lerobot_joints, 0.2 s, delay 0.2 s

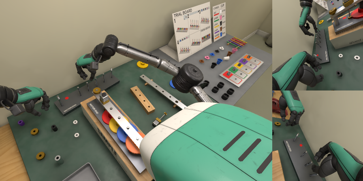R joints 121 17 -78 63 83 -67 11, 716 18 118, 7 4 -100, 80 60 8, 15, tips 15 26 124, 21 56 125, 4 56 125, -10 40 66, -22 39 60. L joints 107 43 -56 67 98 -88 -38, 670 233 93, 0 0 -100, -46 89 0, 14, tips 15 -26 124, 21 -56 126, 4 -56 126, -9 -33 67, -20 -34 61. Torso joints 82. Base. Camera 201 189 621, 48 -46 -75, -62 -78 8
{"right_j1.pos": 121.2, "right_j2.pos": 16.6, "right_j3.pos": -78.1, "right_j4.pos": 63.3, "right_j5.pos": 83.5, "right_j6.pos": -66.6, "right_j7.pos": 11.3, "right_grip.pos": 16, "right_thumb_x.pos": 15.4, "right_thumb_y.pos": 26.2, "right_thumb_z.pos": 124.4, "right_index_x.pos": 21.1, "right_index_y.pos": 56.0, "right_index_z.pos": 125.4, "right_middle_x.pos": 4.4, "right_middle_y.pos": 56.3, "right_middle_z.pos": 125.5, "right_ring_x.pos": -10.1, "right_ring_y.pos": 40.0, "right_ring_z.pos": 65.7, "right_little_x.pos": -21.7, "right_little_y.pos": 39.1, "right_little_z.pos": 59.7, "left_j1.pos": 106.6, "left_j2.pos": 42.8, "left_j3.pos": -55.7, "left_j4.pos": 66.7, "left_j5.pos": 98.1, "left_j6.pos": -88.1, "left_j7.pos": -38.5, "left_grip.pos": 15, "left_thumb_x.pos": 15.2, "left_thumb_y.pos": -26.5, "left_thumb_z.pos": 124.2, "left_index_x.pos": 21.1, "left_index_y.pos": -56.0, "left_index_z.pos": 125.6, "left_middle_x.pos": 4.1, "left_middle_y.pos": -55.7, "left_middle_z.pos": 125.6, "left_ring_x.pos": -9.3, "left_ring_y.pos": -32.5, "left_ring_z.pos": 67.1, "left_little_x.pos": -19.6, "left_little_y.pos": -34.0, "left_little_z.pos": 61.3, "t1.pos": 81.9, "forward.pos": 0.0, "left.pos": 0.0, "turn_left.pos": 0.0}

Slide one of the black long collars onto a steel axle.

{"right_j1.pos": 122.0, "right_j2.pos": 28.4, "right_j3.pos": -75.9, "right_j4.pos": 74.6, "right_j5.pos": 84.9, "right_j6.pos": -71.8, "right_j7.pos": 13.3, "right_grip.pos": 16, "right_thumb_x.pos": 15.3, "right_thumb_y.pos": 26.3, "right_thumb_z.pos": 124.4, "right_index_x.pos": 21.4, "right_index_y.pos": 55.3, "right_index_z.pos": 125.4, "right_middle_x.pos": 4.4, "right_middle_y.pos": 56.2, "right_middle_z.pos": 125.5, "right_ring_x.pos": -10.1, "right_ring_y.pos": 40.1, "right_ring_z.pos": 65.7, "right_little_x.pos": -21.2, "right_little_y.pos": 39.1, "right_little_z.pos": 59.3, "left_j1.pos": 106.5, "left_j2.pos": 42.9, "left_j3.pos": -55.8, "left_j4.pos": 66.7, "left_j5.pos": 98.1, "left_j6.pos": -88.1, "left_j7.pos": -38.5, "left_grip.pos": 14, "left_thumb_x.pos": 15.3, "left_thumb_y.pos": -26.4, "left_thumb_z.pos": 124.2, "left_index_x.pos": 21.1, "left_index_y.pos": -55.8, "left_index_z.pos": 125.6, "left_middle_x.pos": 4.1, "left_middle_y.pos": -54.9, "left_middle_z.pos": 125.4, "left_ring_x.pos": -9.6, "left_ring_y.pos": -32.4, "left_ring_z.pos": 67.4, "left_little_x.pos": -18.7, "left_little_y.pos": -33.8, "left_little_z.pos": 61.8, "t1.pos": 82.1, "forward.pos": -0.1, "left.pos": 0.0, "turn_left.pos": 0.0}
